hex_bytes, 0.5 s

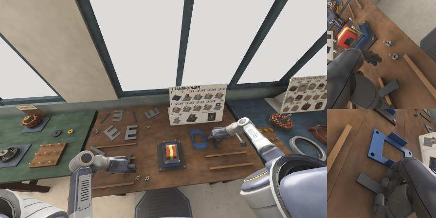R 362 745 339, 0 100 1, -99 0 11, 6, tips 18 31 106, 18 61 108, 6 44 66, -10 40 59, -21 40 54. L -217 682 138, 0 99 12, -100 0 -2, 96, tips 15 12 123, 23 -106 124, 6 -106 125, -10 -40 66, -21 -39 60. Base. Camera 1541, 0 76 65, 100 0 0

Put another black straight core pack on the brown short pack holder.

7F37FD7D0800800800FFF80080080080080080080080D7E27F480F7F27F98157DC800800800800800800009800800800800800800800800800800800800800800800800800800
